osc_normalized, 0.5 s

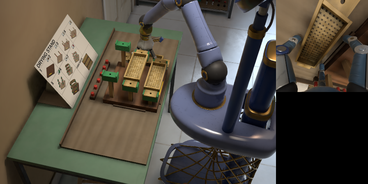R 470 -249 43, 0 1 -100, -12 99 1, 123, tips 0 -70 147, 60 34 146, -60 34 147. Base. Camera -33 1188 1420, 24 -63 -74, -93 -36 0

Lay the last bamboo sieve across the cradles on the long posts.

[0.001, 0.000, -0.069, 0.000, 0.000, 0.000, -0.45, 0.000, -0.002, -0.002, -0.032, -0.022, 0.000, 0.103, -0.061, -0.001, 0.000, 0.000, 0.000]
